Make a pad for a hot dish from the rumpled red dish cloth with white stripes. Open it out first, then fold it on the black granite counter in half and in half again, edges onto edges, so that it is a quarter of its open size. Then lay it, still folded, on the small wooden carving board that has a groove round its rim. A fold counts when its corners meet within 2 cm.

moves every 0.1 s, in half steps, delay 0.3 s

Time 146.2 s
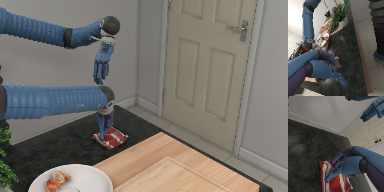C526 R466711588500600496505504600036t515515644i524565642m506565642r491532567e400616474 L460673642501600503519497598042t514487644i524430643m506430642r491468571e405664756

R502448500t500496500i500506501m500507500e502478504
R506446500t500493499i500509500m500510500
R508452501
R506464502
R504476502i500501500
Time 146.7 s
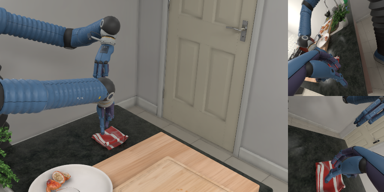C526 R467701588500600496505504600042t515513644i524570642m506569642r491532571e399612473 L460672642501600503519497598042t514487644i524430643m506430642r491468571e406664756

hold
R498494500
hold
hold
R498504502
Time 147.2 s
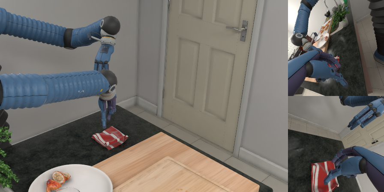C526 R469695588500600496505504600050t515510644i524575642m506575642r491532571e398609473 L460672642501600503519497598042t514487644i524430643m506430642r491468571e406664756

R498516504500502500500
R496530506
R496540506500502500500e513522513
R498544504500502500500e513522513
R498540502e511520511
R496536502
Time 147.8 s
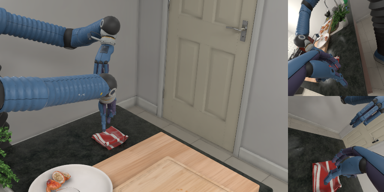C526 R468702589499600496506504600050t515510644i524575642m506575642r491532571e399612474 L460673642501600503519497598042t514487644i524430643m506430642r491468571e406664756

R498528502
R498520502
R498512500
hold
R496500500t500498500
